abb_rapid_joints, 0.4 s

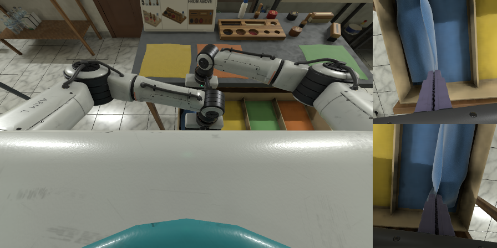R joints 69 18 -88 76 74 -76 -120, 496 -48 720, 0 9 -100, 1 100 9, 2. L joints 70 1 -101 95 69 -87 98, 316 -47 720, 0 9 -100, 0 -100 -9, 2. Torso joints 315. Base. Head 0 66. Camera 129 0 1261, 41 0 -91, 0 -100 0
T_ROB_R: MoveAbsJ [68.9,17.8,-88.2,76.4,74.2,-76.3,-120.2], vmax, fine, tool0;
T_ROB_R: g_MoveTo 2.3;
T_ROB_L: MoveAbsJ [69.6,0.5,-100.7,95.4,68.9,-87.0,98.2], vmax, fine, tool0;
T_ROB_L: g_MoveTo 2.2;
Set_torso [315.0];
Set_base [0.0,0.0,0.0];
Set_head [0.0,65.9];

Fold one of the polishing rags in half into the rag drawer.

T_ROB_R: MoveAbsJ [66.5,21.6,-87.9,77.3,74.1,-73.1,-123.8], vmax, fine, tool0;
T_ROB_R: g_MoveTo 1.0;
T_ROB_L: MoveAbsJ [67.5,-4.7,-101.9,87.8,68.4,-86.8,96.9], vmax, fine, tool0;
T_ROB_L: g_MoveTo 0.2;
Set_base [-0.1,0.0,0.0];
